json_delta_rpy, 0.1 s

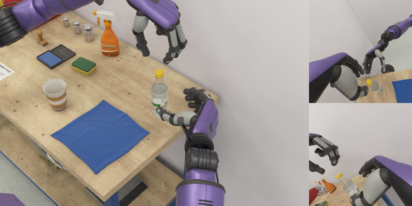R 843 -227 1036, 15 94 -32, 99 -15 2, 104, tips 26 17 218, 37 147 219, 7 147 219, -22 148 213, -48 151 191. L 864 -118 1194, -1 2 -100, -41 91 2, 54, tips 27 -42 217, 41 -122 219, 11 -123 218, -17 -71 114, -37 -69 103. Camera -6 -927 2129, 51 49 -71, 68 -73 -1

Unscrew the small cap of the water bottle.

{"right": {"position": {"x": 1.5, "y": 7.5, "z": -6.0}, "rotation": {"roll": 1.1, "pitch": 0.0, "yaw": -0.5}}, "left": {"position": {"x": -0.6, "y": -2.4, "z": -5.8}, "rotation": {"roll": -0.1, "pitch": -0.1, "yaw": -2.3}, "grip": 0.37}}
